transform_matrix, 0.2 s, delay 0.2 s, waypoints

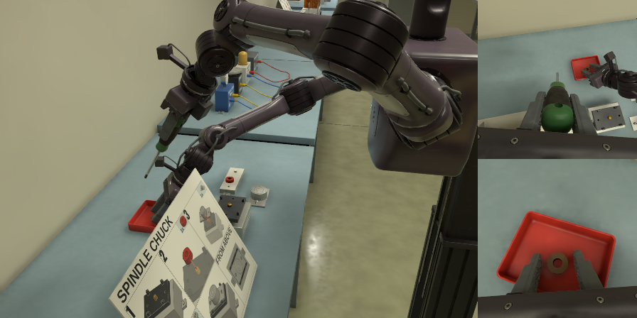R 701 11 21, 58 25 -78, 40 -91 0, 42. L 561 198 375, 52 -14 -84, -26 -96 0, 31. Base. Camera 240 1005 741, 19 -87 -45, -98 -21 0
right matrix: 0.710 0.404 0.576 0.701 0.315 -0.915 0.253 0.011 0.629 0.002 -0.777 0.021; gripper: 0.042
left matrix: 0.810 -0.263 0.524 0.561 -0.221 -0.965 -0.144 0.198 0.543 0.001 -0.839 0.375; gripper: 0.031
base: 0.000 0.000 0.000

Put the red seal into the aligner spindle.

right matrix: 0.710 0.404 0.577 0.701 0.314 -0.915 0.254 0.010 0.631 0.001 -0.776 0.030; gripper: 0.044
left matrix: 0.811 -0.254 0.527 0.562 -0.213 -0.967 -0.139 0.198 0.545 0.000 -0.838 0.375; gripper: 0.000
base: 0.000 0.000 -0.001
